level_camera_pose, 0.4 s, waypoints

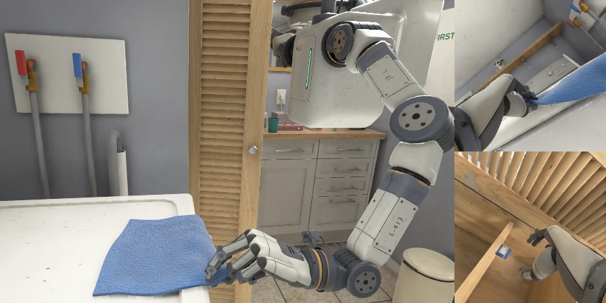R -143 86 1128, -98 12 -16, 16 1 -99, 59, tips 15 10 124, 24 84 126, 6 83 125, -10 40 66, -22 39 59. L -5 304 372, -86 50 -10, 50 86 5, 0, tips 15 -39 126, 24 -53 126, 7 -53 126, -10 -42 56, -22 -42 51. Camera 1256, 1 26 96, 100 -4 0
R464522532402512484516501401059t500500500i500500500m500500500r500500500l500500500 L499576343414550490550586505000t500500500i500500500m500500500r500500500l500500500

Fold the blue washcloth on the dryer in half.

Rt500499500 L498576343414550491550586505000t501484494i497510496m499508496r499499499
